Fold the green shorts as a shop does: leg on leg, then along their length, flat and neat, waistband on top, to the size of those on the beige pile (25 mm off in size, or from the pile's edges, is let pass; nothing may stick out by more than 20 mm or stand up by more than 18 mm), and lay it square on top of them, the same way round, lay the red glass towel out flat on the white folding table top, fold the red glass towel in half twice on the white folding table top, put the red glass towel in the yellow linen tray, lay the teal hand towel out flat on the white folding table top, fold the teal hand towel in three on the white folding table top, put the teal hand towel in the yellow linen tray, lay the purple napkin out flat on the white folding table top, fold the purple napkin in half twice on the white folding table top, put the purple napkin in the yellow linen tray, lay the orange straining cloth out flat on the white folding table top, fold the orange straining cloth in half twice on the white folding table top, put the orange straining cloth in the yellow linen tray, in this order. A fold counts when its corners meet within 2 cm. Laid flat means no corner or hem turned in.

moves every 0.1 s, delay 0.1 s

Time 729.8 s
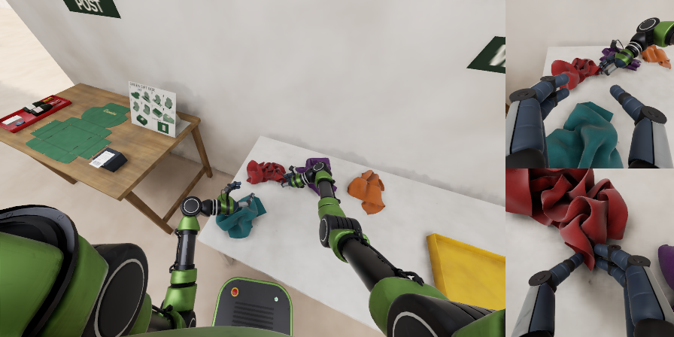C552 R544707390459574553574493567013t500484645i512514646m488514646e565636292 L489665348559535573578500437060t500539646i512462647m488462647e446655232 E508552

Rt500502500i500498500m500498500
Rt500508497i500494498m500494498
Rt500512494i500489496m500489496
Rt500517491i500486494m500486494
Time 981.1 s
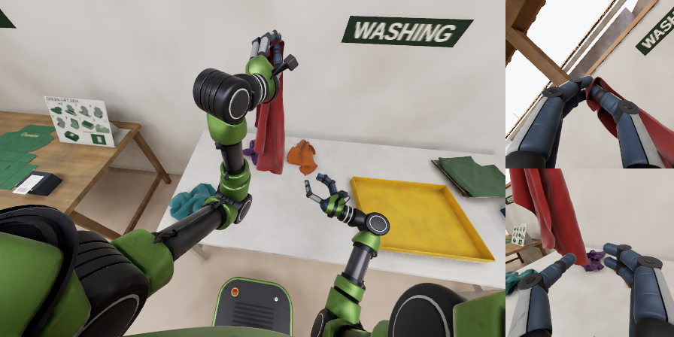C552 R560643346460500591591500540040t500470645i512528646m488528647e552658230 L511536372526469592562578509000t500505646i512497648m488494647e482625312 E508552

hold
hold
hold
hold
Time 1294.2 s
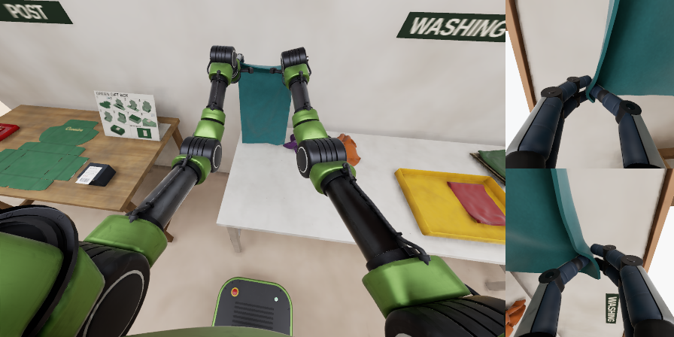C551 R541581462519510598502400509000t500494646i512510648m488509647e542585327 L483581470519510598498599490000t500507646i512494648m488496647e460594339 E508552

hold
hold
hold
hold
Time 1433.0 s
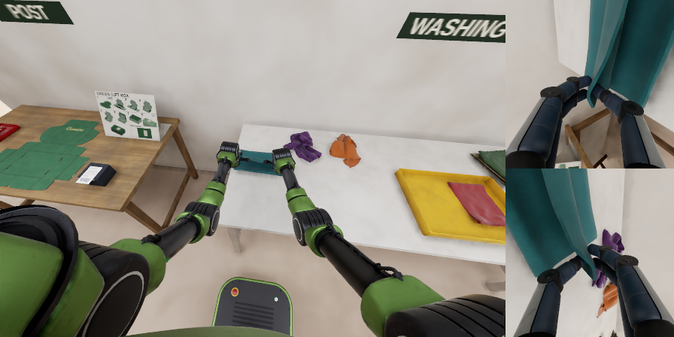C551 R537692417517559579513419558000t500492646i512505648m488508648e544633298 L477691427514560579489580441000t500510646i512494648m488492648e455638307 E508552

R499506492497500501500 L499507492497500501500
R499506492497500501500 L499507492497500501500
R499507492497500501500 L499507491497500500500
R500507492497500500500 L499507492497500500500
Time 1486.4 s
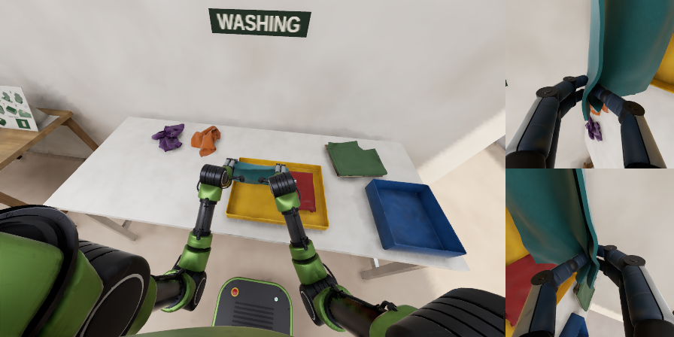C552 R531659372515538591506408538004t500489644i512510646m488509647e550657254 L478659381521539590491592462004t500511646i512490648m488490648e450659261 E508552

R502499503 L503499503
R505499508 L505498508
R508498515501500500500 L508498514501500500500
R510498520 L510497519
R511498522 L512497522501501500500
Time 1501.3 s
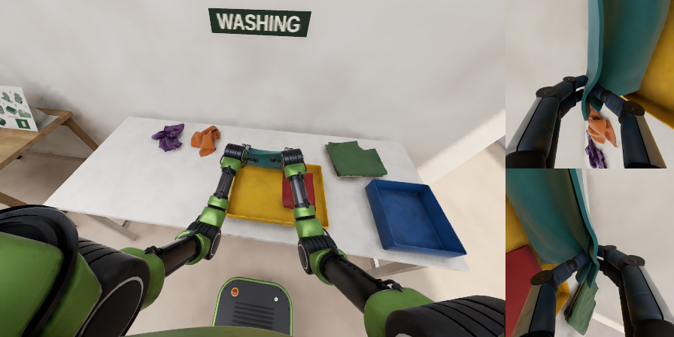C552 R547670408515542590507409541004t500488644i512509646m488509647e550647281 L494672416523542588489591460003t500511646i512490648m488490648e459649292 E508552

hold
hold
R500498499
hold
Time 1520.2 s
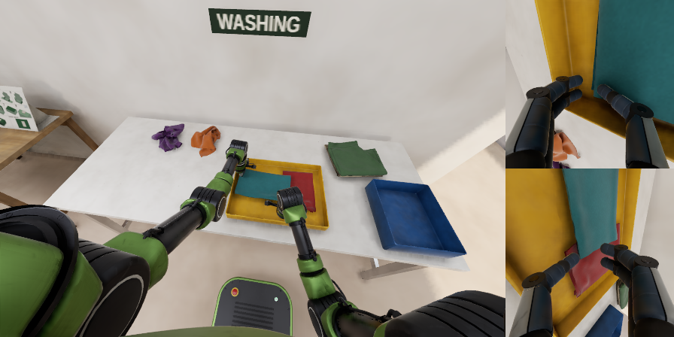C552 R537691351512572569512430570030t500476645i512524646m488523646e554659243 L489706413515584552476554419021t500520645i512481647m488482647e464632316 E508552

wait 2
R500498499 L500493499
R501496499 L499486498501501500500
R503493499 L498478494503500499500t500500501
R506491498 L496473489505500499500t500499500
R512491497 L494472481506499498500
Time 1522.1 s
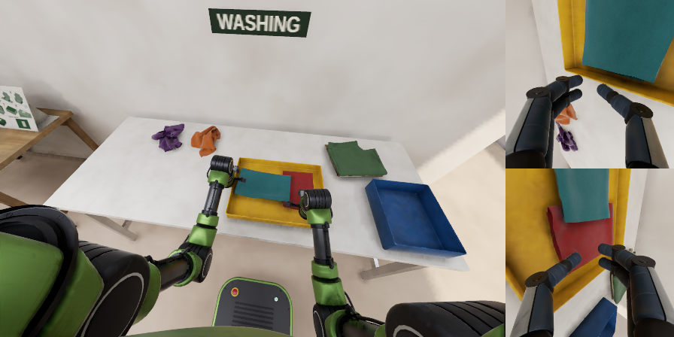C552 R559685349508569572509428569024t500479645i512520646m488520646e556659238 L476686384518571568482570431021t500519646i512481647m488482647e452656276 E508552

R517498501502498499500t500499500i500501500m500501500 L481497469503499499500
R516498501502497499500t500501500i500499500m500499500 L480498470503499500500
R515498501t500499500 L479498471503500500500
R513499501501498500500 L482499475503500500500
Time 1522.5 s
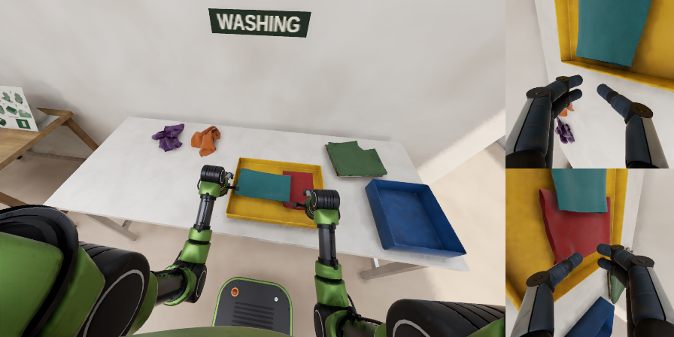C552 R565684349506568573506426568021t500481645i512519646m488519646e557659238 L470685373518569570483573433021t500519646i512481647m488482647e449658264 E508552

R509499501501499500500 L486499481
R505500501 L492499489
L496499495
hold
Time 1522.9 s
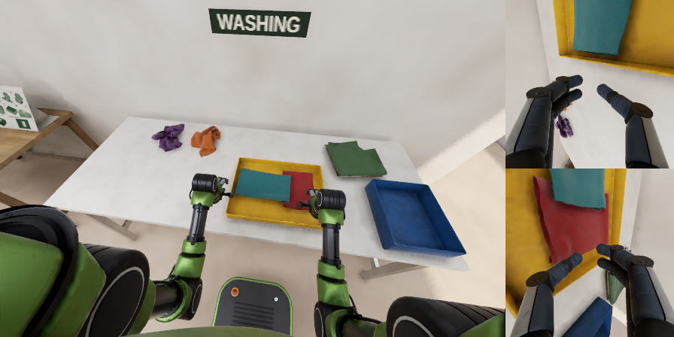C552 R569684350505567574505426567021t500481645i512518646m488518646e557659239 L464684367518567572483574435021t500519646i512481647m488482647e448659255 E508552

R500499499
hold
hold
hold
B500501500
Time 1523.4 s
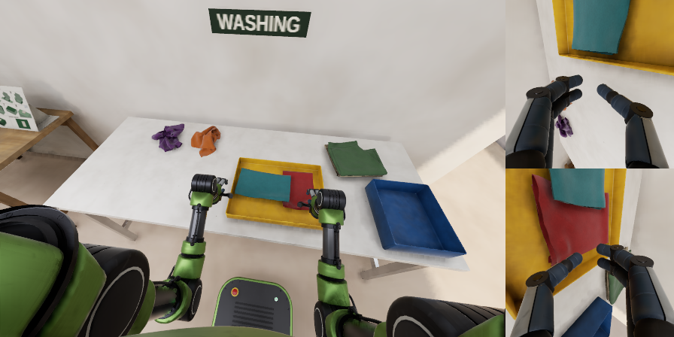C552 R569684350505567574505426567021t500481645i512518646m488518646e557659238 L464685366518567572483574435021t500519646i512481647m488482647e448659255 E508552

B500505500
B500511500
B500517500
L497500499 B501523500
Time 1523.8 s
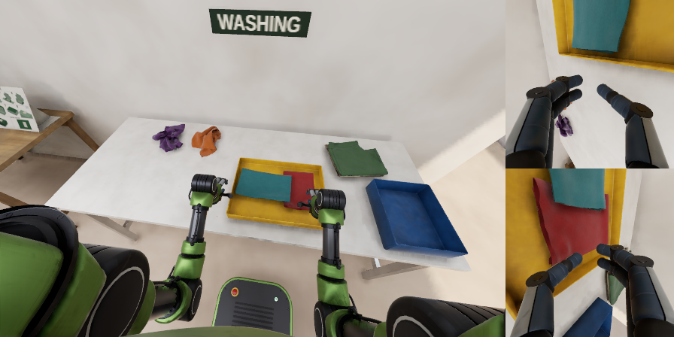C552 R567684350505567574505426567021t500481645i512518646m488518646e555659239 L463684366518567572483574435021t500519646i512481647m488482647e446659255 E508552

B501529500
B501534500
B501539500
B501544499
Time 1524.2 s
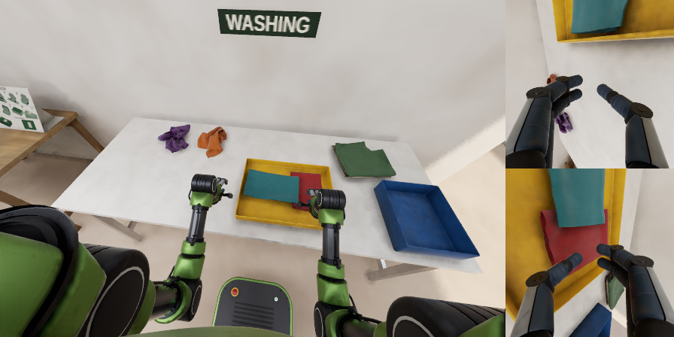C552 R565680346505567574505426567021t500481645i512518646m488518646e553654234 L460680362517567572484574435021t500519646i512481647m488482647e444654250 E508552

B501548499
B501552500
B501557500
B502561500
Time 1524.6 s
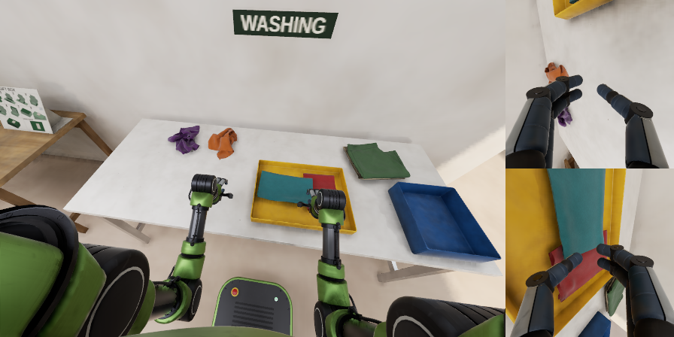C553 R563686349505567574505426567021t500481645i512518646m488518646e551661237 L459686365518567572483574435021t500519646i512481647m488482647e442661254 E508552

B502563500
B502566500
B501569499
B502570499
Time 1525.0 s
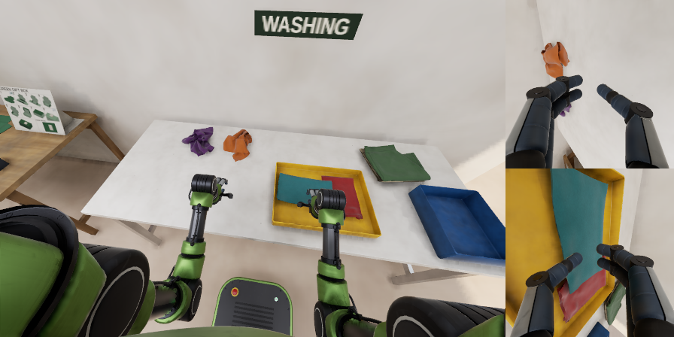C552 R563683349505567574505426567021t500481645i512518646m488518646e552658237 L458683364517567572484574435021t500519646i512481647m488482647e442658253 E508552

B502571500
B502573500
B501574500
B501573500
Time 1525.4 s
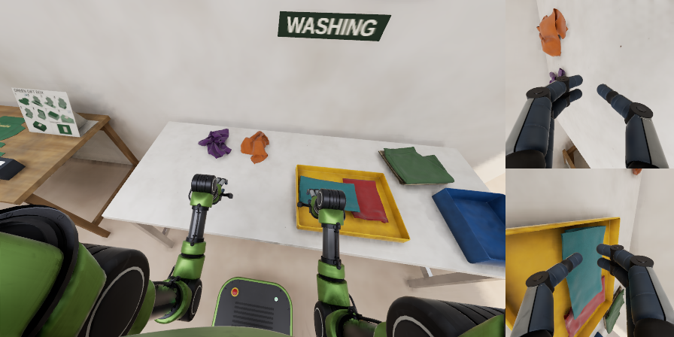C552 R569684348504567574504426567021t500481645i512518646m488518646e558659236 L464684362517567572484574435021t500519646i512481647m488482647e449659251 E508552

B502572499
B502571499
B502570500
R501500499 B501568500
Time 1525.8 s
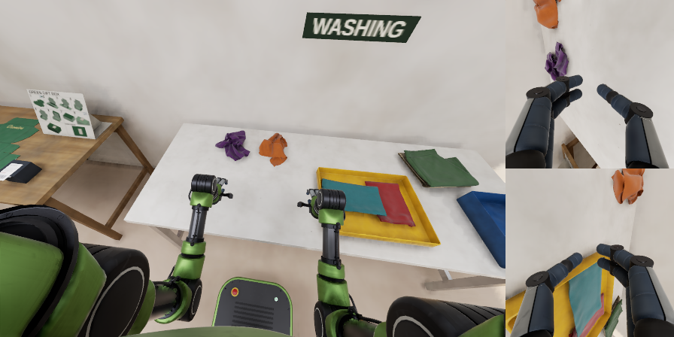C552 R562683350505567574504426567021t500481645i512518646m488518646e551658238 L458684365518567572484574435021t500519646i512481647m488482647e442658254 E508552

B502566500
B502564500
B502560499
B501556499
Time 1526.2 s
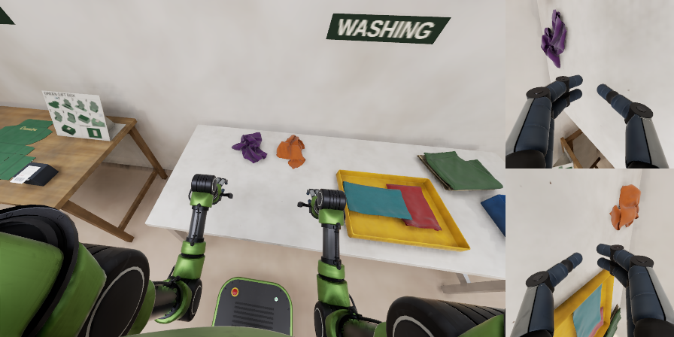C552 R562680351504567574504426567021t500481645i512518646m488518646e552655240 L457681366517567572484574435021t500519646i512481647m488482647e442655255 E508552

L501499499501500500500 B501552500
B501548500
B501543500
B501538500
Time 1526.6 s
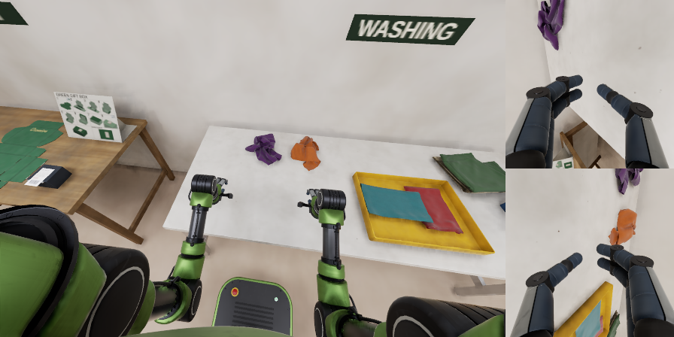C552 R564683350505567574505426567021t500481645i512518646m488518646e552658238 L459683366518567572483575435021t500519646i512481647m488482647e443658254 E508552

B501533500
L502499499 B501528500
B500523500
B500517500
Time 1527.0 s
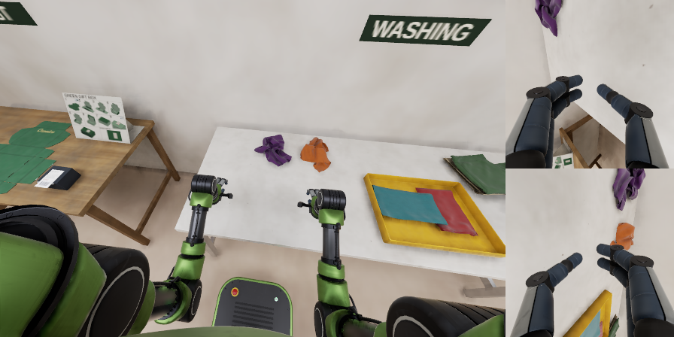C552 R568684349505567574504426567021t500481645i512518646m488518646e558659237 L463684364517566573484575435021t500519646i512481647m488482647e448659252 E508552

B500511500
hold
hold
hold
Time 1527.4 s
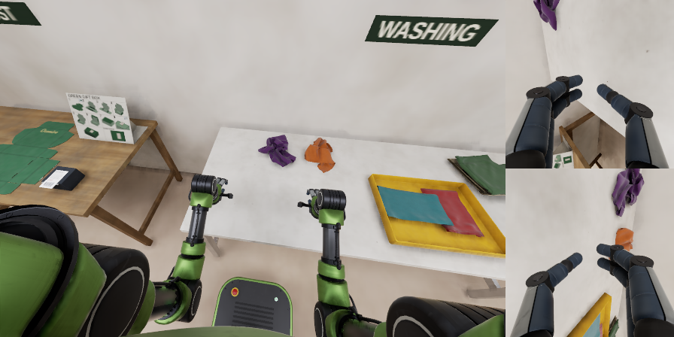C552 R568682349505567574505426567021t500481645i512518646m488518646e557657237 L464682364518566573484575436021t500519646i512481647m488482647e448657253 E508552

hold
hold
hold
B503501500
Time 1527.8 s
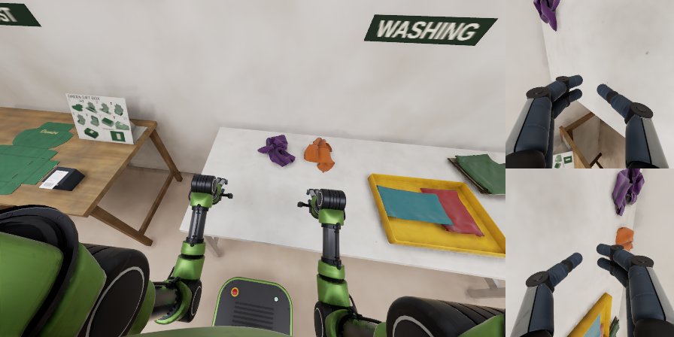C552 R568682349505567574505426567021t500481645i512518646m488518646e556657237 L463682365518566573484575436021t500519646i512481647m488482647e446657253 E508552

B512506500
B526512500
B536517500
B538517500
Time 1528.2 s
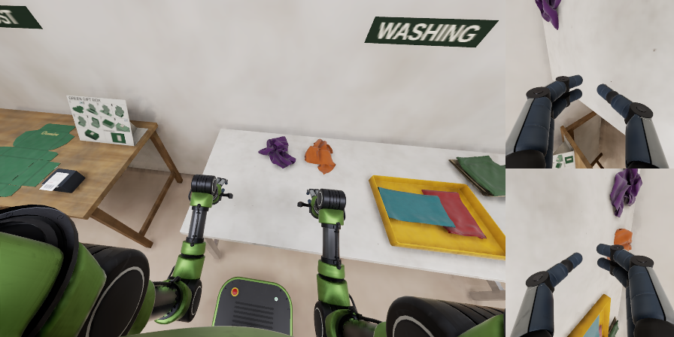C551 R567681352505566575505425566021t500481645i512518646m488518646e555657242 L462681367518566573483575436021t500519646i512481647m488482647e446657257 E508552

B531514500
B517508500
hold
hold
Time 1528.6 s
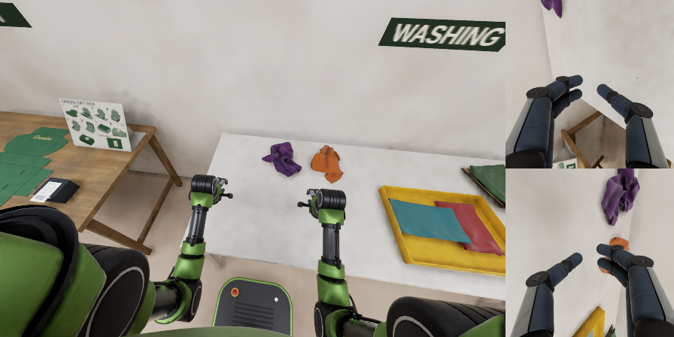C553 R567683350505568574504426568021t500481645i512518646m488518646e557657236 L462684365518567572484574435021t500519646i512481647m488482647e447657251 E508552

hold
hold
hold
hold
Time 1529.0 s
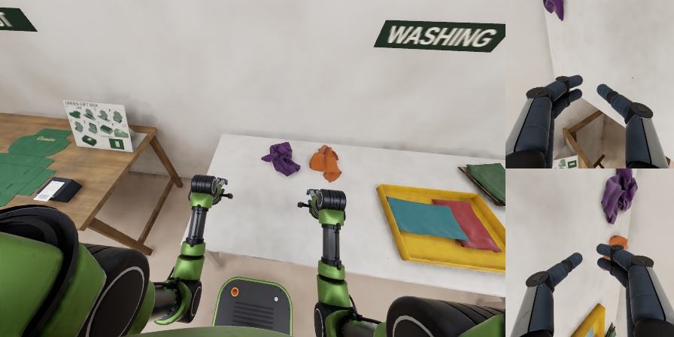C552 R564682351505567574505425566021t500481645i512518646m488518646e552657240 L459682367518566573484575436021t500519646i512481647m488482647e443657256 E508552

hold
hold
hold
hold
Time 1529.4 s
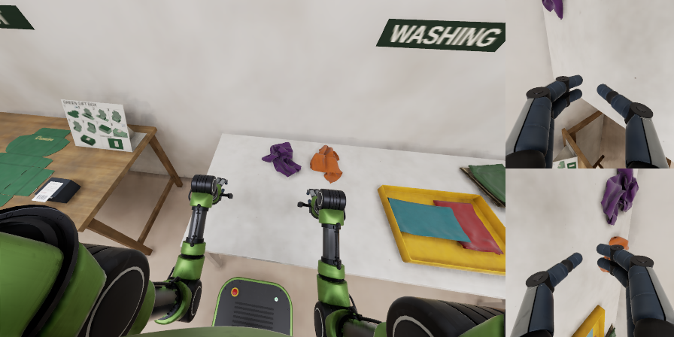C552 R570685347505567574505426567021t500481645i512518646m488518646e559660236 L466685364518567572483575436021t500519646i512481647m488482647e449660252 E508552

hold
R500501506i500501500m500501500
R501502513501500500500t500498500i500502500m500502500
R502504522
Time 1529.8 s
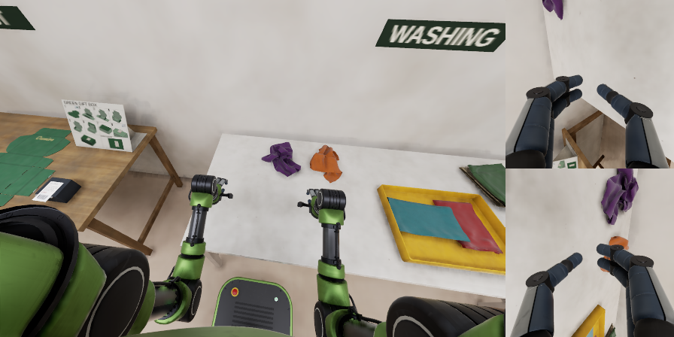C552 R570685349505567574505426567021t500481645i512518646m488518646e558660237 L466685364518567572483575436021t500519646i512481647m488482647e449660253 E508552

R502507529502500500500t500497500i500503500m500503500
R502508534502499500500
R502509535502499500500t500497500i500503500m500503500
R502509535502499499500
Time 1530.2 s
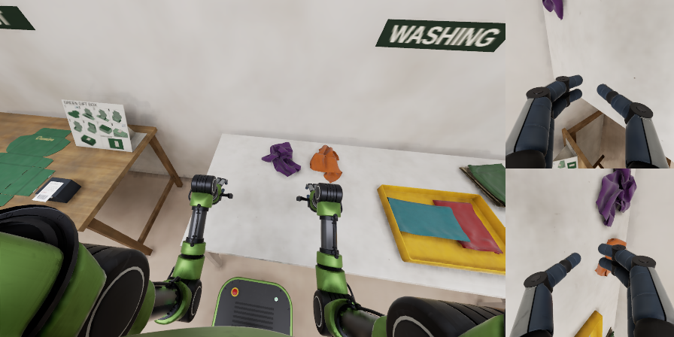C552 R571687358505566575505425565026t500478645i512521646m488521646e559659245 L466685364518566573483575436021t500519646i512481647m488482647e449660253 E508552

R502509535t500497500i500503500m500503500
R501510535501499500500i500502500
R501510535501498500500i500502500
R501511534
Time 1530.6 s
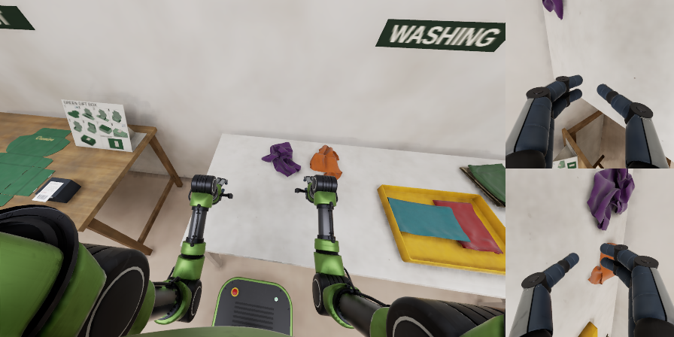C552 R572691371505564576504424564032t500475645i512524646m488524646e560657255 L466685364518566573483575436021t500519646i512481647m488482647e449660252 E508552

R502512534500498500500t500499500i500502500m500501500
R501513534500498500500i500501500m500501500
R501512533500497500500t500498500i500501500m500502500
R501511527
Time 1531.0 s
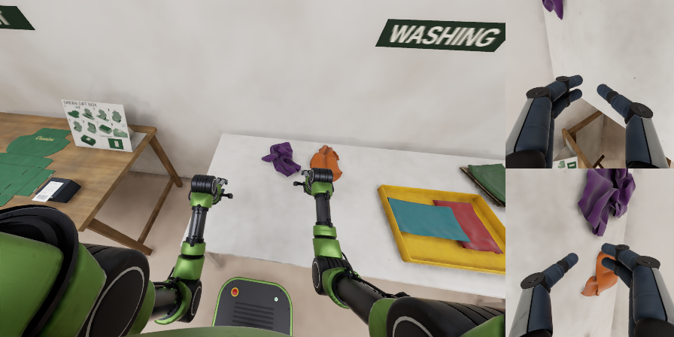C552 R572696383503564577502423564034t500474645i512525646m488525646e562654266 L466685364518566573483575436021t500519646i512481647m488482647e449660252 E508552

R501508521
hold
R500501505
hold
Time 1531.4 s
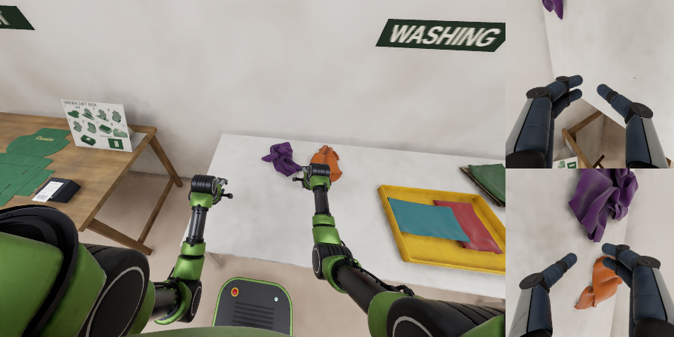C552 R573699392501564577501423564036t500472645i512526646m488526646e563651274 L466685364518567572483575436021t500519646i512481647m488482647e449660252 E508552

hold
hold
R500499501
R499499503500499500500
R499498507t500504499i500497499m500497499
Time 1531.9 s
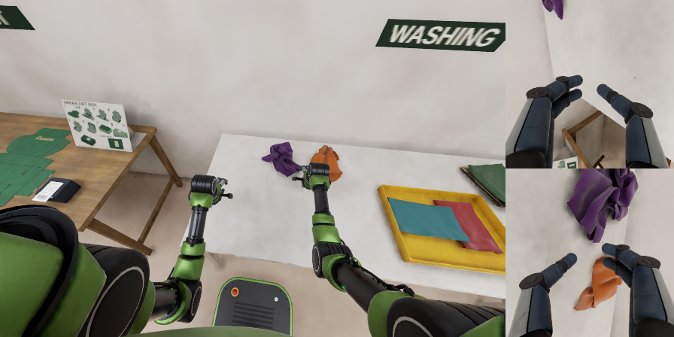C552 R573699392501564577501423564036t500472645i512526646m488526646e563650275 L466685364518566573483575436021t500519646i512481647m488482647e449660252 E508552

R498498509t500502500i500499500m500499500
R498498511499499500500t500503500i500497500m500498500
R498499512t500500501i500500501
R499499512499499500500t500503500i500498500m500498500
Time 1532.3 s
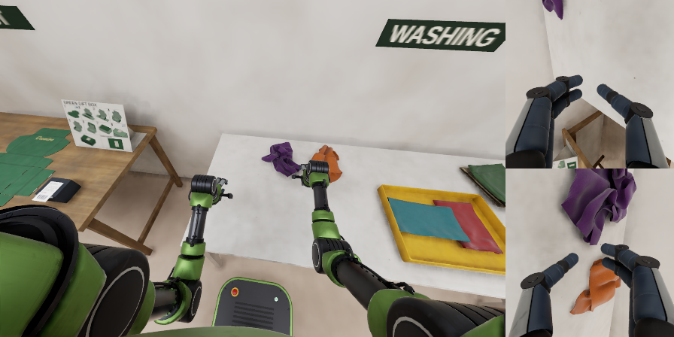C552 R572699395500565576500424565033t500475645i512524646m488525646e563649278 L466685364518566573483575436021t500519646i512481647m488482647e449660252 E508552

R499498512499499500500t500500501i500500501m500499500
R499498511
R499498512499499500500t500501500i500499500
R499499512499499500500t500500499i500500499
